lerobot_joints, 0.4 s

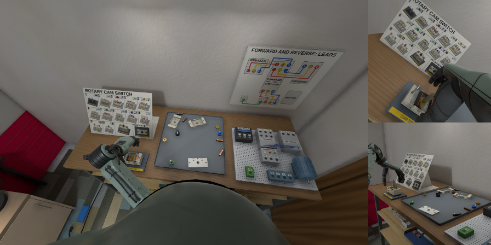R joints -61 8 112 -30 -97 46, 396 387 89, 0 0 -100, 100 8 0, 95, tips 20 -1 149, 27 112 150, 5 114 150, -16 114 145. Torso joints 725. Base. Camera 103 16 833, 60 13 -79, 21 -98 0
{"j1.pos": -61.4, "j2.pos": 8.3, "j3.pos": 112.4, "j4.pos": -30.4, "j5.pos": -97.4, "j6.pos": 46.3, "grip.pos": 83, "thumb_x.pos": 19.6, "thumb_y.pos": -1.1, "thumb_z.pos": 148.6, "index_x.pos": 27.3, "index_y.pos": 112.0, "index_z.pos": 149.7, "middle_x.pos": 5.3, "middle_y.pos": 114.2, "middle_z.pos": 149.7, "ring_x.pos": -16.1, "ring_y.pos": 114.2, "ring_z.pos": 145.1, "t1.pos": 724.6, "forward.pos": 0.0, "left.pos": 0.0, "turn_left.pos": 0.0}

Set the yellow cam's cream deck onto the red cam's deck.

{"j1.pos": -61.3, "j2.pos": 6.6, "j3.pos": 109.1, "j4.pos": -30.2, "j5.pos": -92.9, "j6.pos": 48.9, "grip.pos": 68, "thumb_x.pos": 19.6, "thumb_y.pos": 8.1, "thumb_z.pos": 148.6, "index_x.pos": 27.1, "index_y.pos": 102.8, "index_z.pos": 149.7, "middle_x.pos": 5.3, "middle_y.pos": 105.4, "middle_z.pos": 149.7, "ring_x.pos": -16.0, "ring_y.pos": 103.9, "ring_z.pos": 145.1, "t1.pos": 724.6, "forward.pos": 0.0, "left.pos": 0.0, "turn_left.pos": 0.0}
